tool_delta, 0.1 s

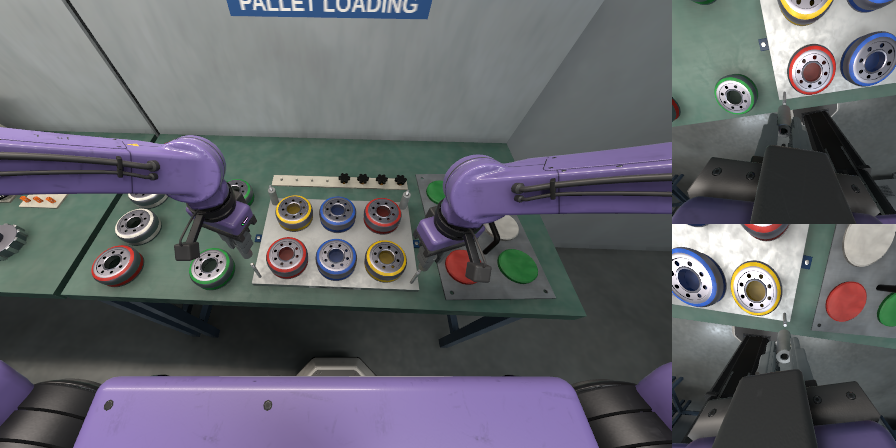R 188 473 226, 0 100 0, 95 0 30, 20. L -193 462 252, 0 100 0, 93 0 -38, 20. Base. Head 0 57. Camera 648, 0 84 54, 100 0 0

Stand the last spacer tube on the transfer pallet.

R500500500500500500489 L497500507500500501489 B500500500
